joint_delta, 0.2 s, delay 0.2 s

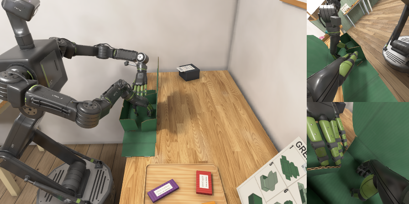R joints 70 12 -92 89 34 -71 75, 512 53 817, 0 0 -100, 98 21 0, 47, tips 16 16 124, 22 78 125, 4 78 125, -13 79 121, -27 80 109. L joints 57 49 -61 79 105 -78 -75, 481 237 839, 0 -1 -100, 10 99 -1, 30, tips 55 -104 74, 27 -143 98, 3 -154 101, -17 -141 103, -40 -123 86. Torso joints 402. Base. Camera 631 -943 1543, -5 84 -55, 100 3 -5

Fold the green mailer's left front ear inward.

R497500498497500501500499t499501501i499499501m500501501r500500500l500500500 L503492498499496498499501i499499499m501501501r499496495l499500499 B500500500
